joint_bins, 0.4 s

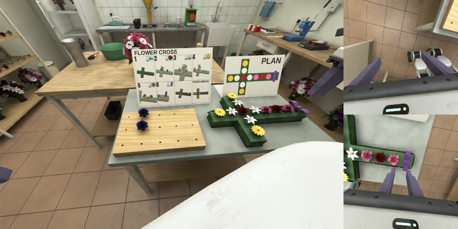R joints 84 95 -57 55 74 -112 -22, 233 -757 139, 0 -1 -100, -35 -94 1, 35. L joints 110 69 -81 118 -70 110 -126, 352 308 175, 0 0 -100, 0 -100 0, 128. Torso joints 349. Base. Head -26 46. Camera 142 -35 422, 62 -30 -73, -44 -90 0

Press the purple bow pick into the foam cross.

129 137 127 149 137 122 141 69 128 128 128 128 128 128 128 255 128 128 128 128 128 128
